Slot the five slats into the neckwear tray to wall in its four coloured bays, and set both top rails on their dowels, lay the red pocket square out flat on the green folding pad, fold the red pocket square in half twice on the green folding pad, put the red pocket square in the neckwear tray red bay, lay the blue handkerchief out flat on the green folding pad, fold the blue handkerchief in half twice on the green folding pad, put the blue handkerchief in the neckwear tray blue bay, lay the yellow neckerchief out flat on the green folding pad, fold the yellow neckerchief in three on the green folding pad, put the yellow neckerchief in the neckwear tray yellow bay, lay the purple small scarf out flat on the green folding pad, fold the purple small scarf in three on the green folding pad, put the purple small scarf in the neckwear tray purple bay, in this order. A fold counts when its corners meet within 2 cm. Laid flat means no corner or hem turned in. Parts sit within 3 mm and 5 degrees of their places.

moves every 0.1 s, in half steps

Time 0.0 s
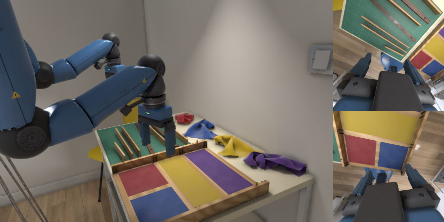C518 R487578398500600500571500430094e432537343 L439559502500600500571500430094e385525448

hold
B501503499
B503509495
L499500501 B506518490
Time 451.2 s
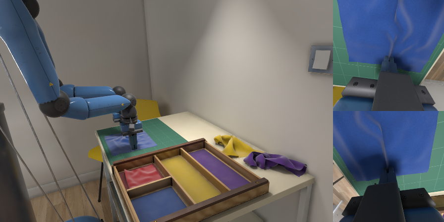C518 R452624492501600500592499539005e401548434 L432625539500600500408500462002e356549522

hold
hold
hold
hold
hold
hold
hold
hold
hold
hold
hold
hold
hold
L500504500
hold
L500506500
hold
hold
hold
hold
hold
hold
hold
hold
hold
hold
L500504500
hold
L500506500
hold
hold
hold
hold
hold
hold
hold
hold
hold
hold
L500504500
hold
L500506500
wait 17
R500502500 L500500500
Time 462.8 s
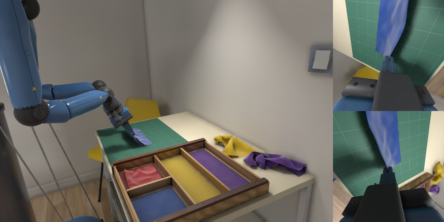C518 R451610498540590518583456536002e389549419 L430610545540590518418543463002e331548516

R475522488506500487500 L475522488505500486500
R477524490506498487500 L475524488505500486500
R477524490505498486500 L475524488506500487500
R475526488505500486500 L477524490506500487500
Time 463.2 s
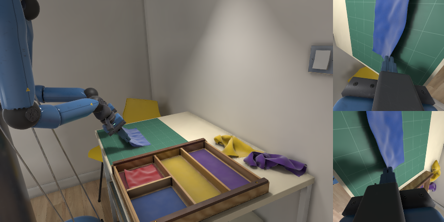C518 R446614496548585521578447534002e386549412 L425614543548585521422552465002e321546515

R475526488506500487500 L477526490506500487500
R477524490505500488500 L477524490505500488500
R480520492504500490500 L478522491505500488500
R483518492505500491500 L481518494504500490500
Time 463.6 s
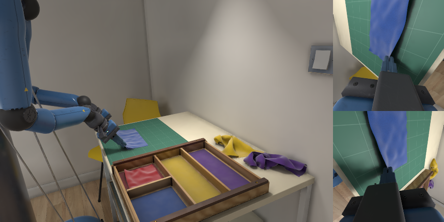C518 R441620494556579524573439532002e386548407 L420620541555580525427561468002e315543515

R487514494504500493500 L486512495502502491500
R490510496503500494500 L491508495
L496504496501500499500
hold
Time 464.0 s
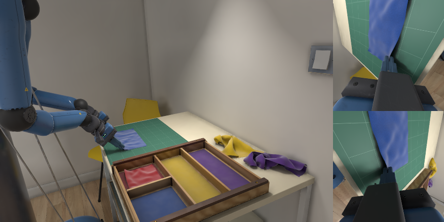C518 R439622493559576526570435531002e386548405 L418622540559577525430564469002e312542515

L500500500
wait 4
R500500500500500500515 L500500500500500500514
R500500500500500500510 L500500500500500500510
hold
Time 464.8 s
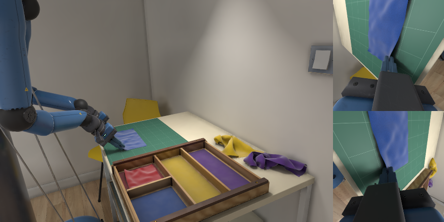C518 R439622493559577526570436531013e386548405 L418622540559577525430564469005e312542515

hold
hold
hold
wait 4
R494498497
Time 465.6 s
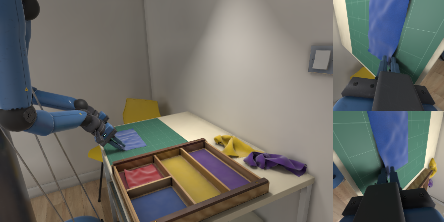C518 R439622493559576526570436531012e386548405 L418622540559577525430564469012e312542515

R491496495 L497498500
R485494492 L494498497
R483492492 L493498496
R480484492500502503500 L493496496
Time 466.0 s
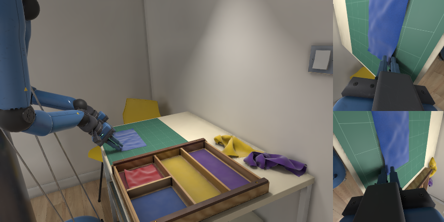C518 R436621491559576526570436531012e386547403 L417621539559577525430564469012e311542515

R478476491502506507500 L491496498
R481466494505510513500 L491498498
R487462499505516515500 L491498498
R492472506505522518500 L493496496
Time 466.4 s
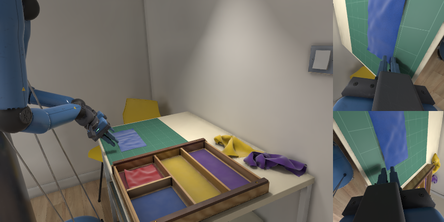C518 R432615490555580524576440525012e386547400 L416621539559577525430564469012e309541515

R496484513505524518500 L493494496
R498492517506526517500 L491494498
R499496518506526517500 L490494499
R499496518506526517500 L490490499
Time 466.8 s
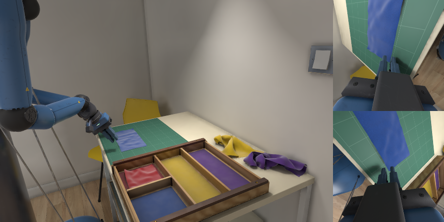C518 R431612493548586518586450507012e387548406 L414620538559577525430564469012e307540516

R498496517506526517500 L490486499
R498496517506526517500 L490486499
R498496517504526517500 L490486502
R497496519504526517500 L490484505
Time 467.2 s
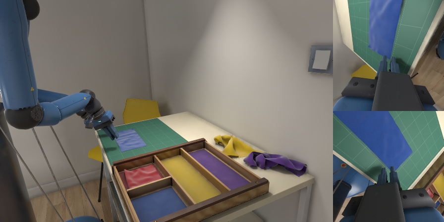C518 R431611497539591513592463484012e388549413 L411616538559577525430564469012e304539515

R498496520506526517536 L489482506499500501500
R498496517506524517500 L489482509499500504500
R498496517506524517500 L489484512497500506488
R498496517505526515500 L489486512497500506500
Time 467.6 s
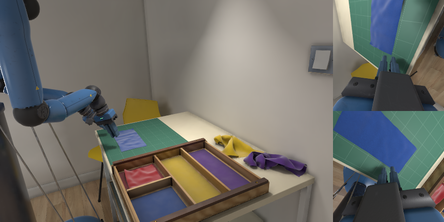C518 R430610501529595511591476465012e389549419 L409613540556579524428561468012e303538511

R498498517505528515500 L489486515497500506500
R498502517503528514500 L491488516498500509500
R499504518502528513500 L490490517498500509500
R498506520501528511500 L490494517498500509500
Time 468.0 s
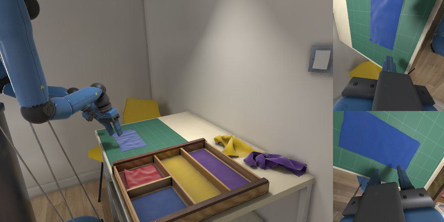C518 R430610505521597508583487445048e391549425 L406610543552582523424557467000e304537505

R498508517498528511500 L490494517496500510500
R498508517498530511500 L491494519496500510500
R498506517501530511500 L490494520495500509500
R497506516501528511500 L488492519495500509500
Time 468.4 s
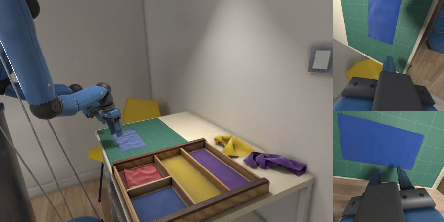C518 R429612509514599503569493428048e394548432 L404609548546587520421550465000e308539500

R497506519501528511500 L490492517496498510500
R497508519498530511500 L491494519496500510500
R498508517498528511500 L490494520496500510500
R498506517499524510500 L490494517496500510500
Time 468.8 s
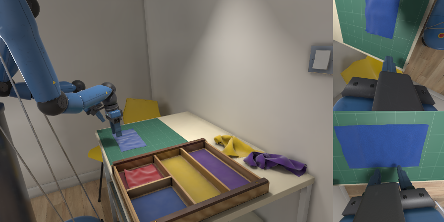C518 R429614513507600501554497416048e397547439 L402608551540590517418544464000e313540498

R498504514500522508500 L492494512496500507500
R499502510500516506500 L493496510497500506500
R497502506500510503500 L495498506499500504500
R497500503500506503500 L497498503
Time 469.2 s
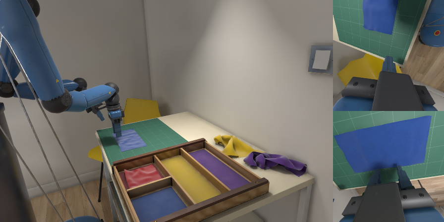C518 R428615516501600500542499409048e398546442 L401607554535592515415538463000e316541498

hold
hold
hold
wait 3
R500504500
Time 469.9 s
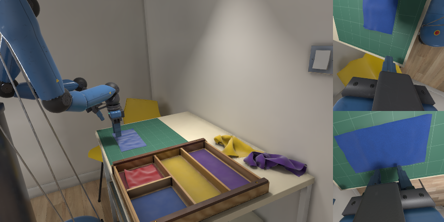C518 R428615516500600500540500408048e399546442 L400607554535592515415538463000e317541498

R500508500
R499514501
R499518501
R499520501
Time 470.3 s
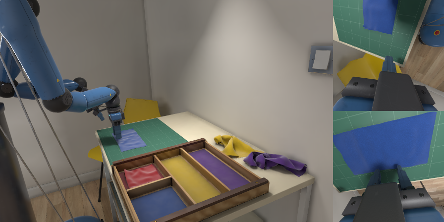C518 R428618516500600500540500408048e399546443 L400607554535592515415538463000e317541498

R497520500
R497520500
R497520500
R499514501
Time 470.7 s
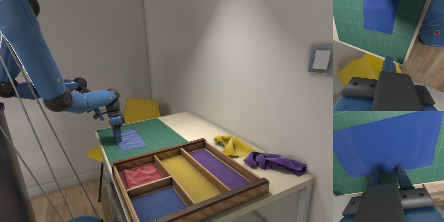C518 R428623516500600500540500408048e399546444 L400607554535592515415538463000e317541498

R500508500
hold
hold
R500500500
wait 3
R500500500
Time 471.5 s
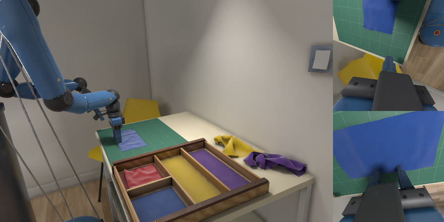C518 R428624516500600500540500408048e399546444 L400607554535592515415538463000e317541498

R500504500
R500508500
R500508500
R500506500
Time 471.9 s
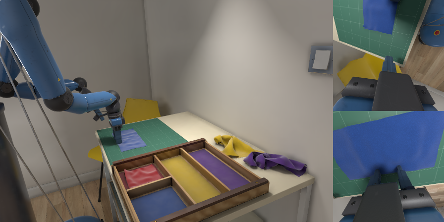C518 R428624516500600500540500408048e399546444 L400606554535592515415538463000e317541498

R500508500
hold
R500506500500500500500
hold
hold
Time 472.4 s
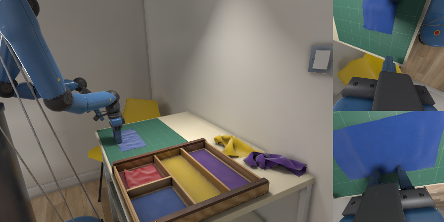C518 R428624516501600500540500408048e399546444 L400607554535592515415538463000e317541498

hold
hold
R500506500500500500493
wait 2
R500506500500500500504
hold
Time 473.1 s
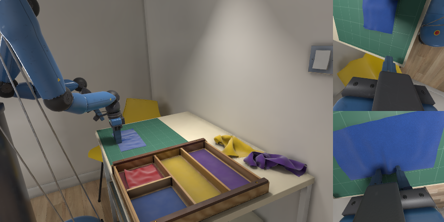C518 R428624516501600500540500408041e399546444 L400606554535592515415538463000e317541498

hold
R499506499499500501493
hold
hold
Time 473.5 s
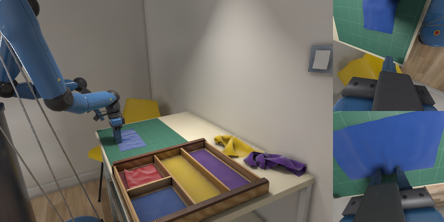C518 R428624516501600500540500408041e399546445 L400606554535592515415538463000e317541498

R499508499500500500504
hold
R500506497
R500506497500500500494
hold
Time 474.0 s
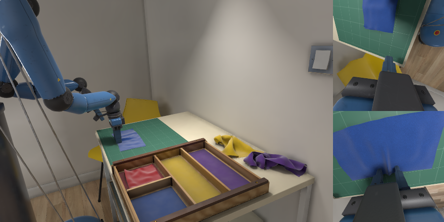C518 R428624517501600500540500408036e399546444 L400606554535592515415538463000e317541498

R500508497
hold
hold
R499506499
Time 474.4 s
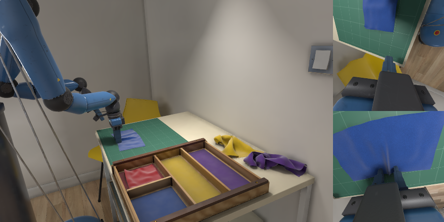C518 R428624516501600500540500408030e399546444 L400606554535592515415538463000e317541498

R499506499499500501493
hold
R500508497
hold
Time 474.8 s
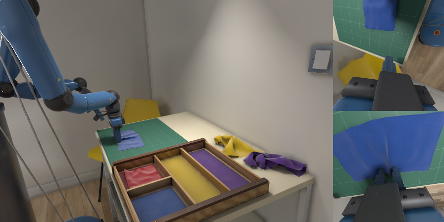C518 R428624517501600500540500408024e399546444 L400606554535592515415538463000e317541498

R500506497500498500494
hold
hold
R500508497
R500508497499500501493
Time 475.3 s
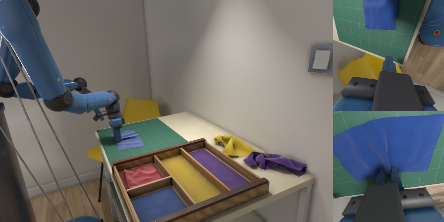C518 R428624517501600500540500408018e399546444 L400606554535592515415538463000e317541498

hold
R499506499
hold
R500508497500500500495
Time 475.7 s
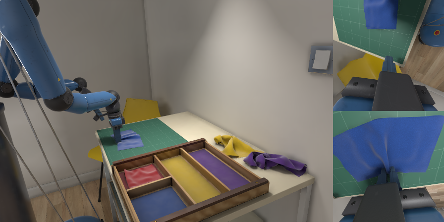C518 R428624517501600500540500408012e399546445 L400606554535592515415538463000e317541498

hold
R500506497
hold
R500508497499500501495
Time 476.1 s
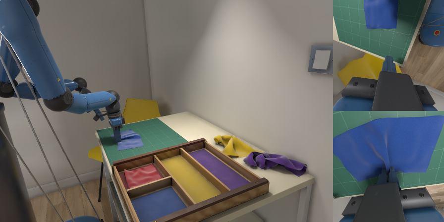C518 R428624517501600500540500408010e399546444 L400606554535592515415538463000e317541498

hold
hold
R500506497
hold
hold
R500508497
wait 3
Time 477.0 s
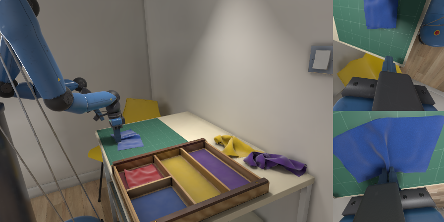C518 R428624517500600500540500408008e399546445 L400606554535592515415538463000e317541498

hold
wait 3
R500500500
R499500499
R500498497
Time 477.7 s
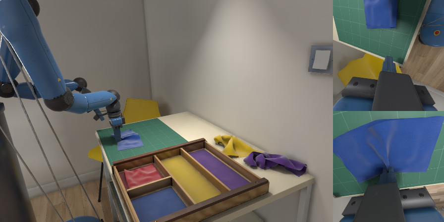C518 R428624517500600500540500408004e399546445 L400607554535592515415538463000e317541498

R498498496499500499500 L500500500
hold
R499500499
hold
hold
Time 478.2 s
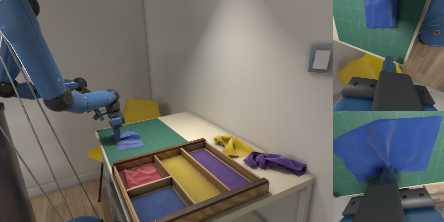C518 R428623516501600500540499408003e399546444 L400606554535592515415538463000e317541498

hold
R500502500500500500527
hold
hold
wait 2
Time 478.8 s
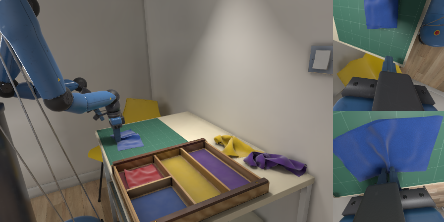C518 R428624516501600500540499408018e399546444 L400607554535592515415538463000e317541498

R500498500
hold
hold
hold
hold
